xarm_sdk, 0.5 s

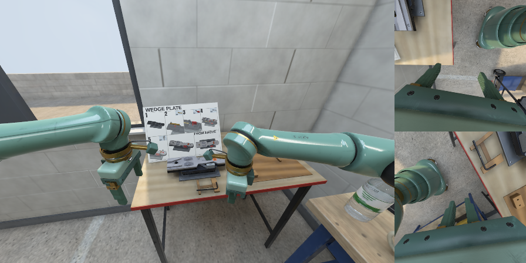R 429 -83 127, -1 0 -100, 99 -16 0, 22. L 412 227 167, 0 0 -100, -100 0 0, 88. Base. Head 4 31. Camera 165 7 513, 86 6 -51, 7 -100 0
right.set_servo_cartesian([429.3, -83.0, 126.6, -179.7, 0.3, 80.5])
right.set_gripper_position(172)
left.set_servo_cartesian([412.2, 226.7, 166.7, 180.0, 0.1, -90.0])
left.set_gripper_position(680)
base.move(0.0, 0.0, 0.0)
head.move(4.2, 30.6)

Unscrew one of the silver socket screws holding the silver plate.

right.set_servo_cartesian([429.5, -82.9, 126.5, -179.7, 0.3, 80.5])
left.set_servo_cartesian([412.4, 226.8, 166.6, 180.0, 0.1, -90.0])
base.move(56.4, -21.0, 3.0)
